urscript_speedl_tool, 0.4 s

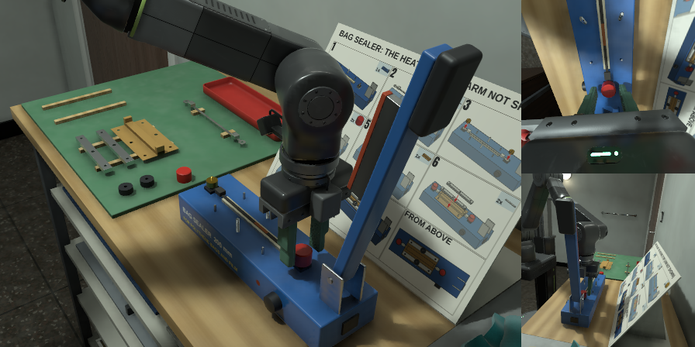R 59 483 550, 0 100 0, 80 0 60, 40. Base. Camera 571, 0 55 83, 100 -1 0

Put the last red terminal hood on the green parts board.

speedl(in_tool([-0.001, -0.001, 0.017, 0.00, 0.00, 0.00]), a=5)
rq_move(162)
set_base([0.000, 0.000, 0.000])
